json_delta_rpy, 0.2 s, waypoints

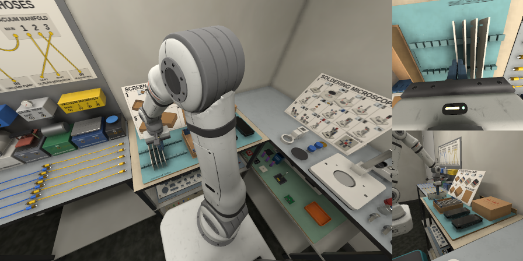R 437 128 65, 0 0 -100, 0 100 0, 2. Base. Head -23 46. Camera -3 119 612, 64 -27 -72, -39 -92 0

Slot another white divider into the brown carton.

{"arm": {"position": {"x": 0.1, "y": 0.0, "z": 2.9}, "grip": 0.00}}
